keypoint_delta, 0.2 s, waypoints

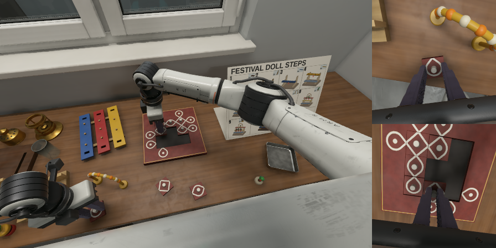R -107 522 353, 0 100 0, 19 0 -98, 11. L -297 558 57, 0 100 -1, 87 0 49, 32. Base. Head -11 54. Camera 583, 0 81 58, 100 0 0

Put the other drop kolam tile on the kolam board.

R500511500500500497498501506 L500499500 B500500500 E503499
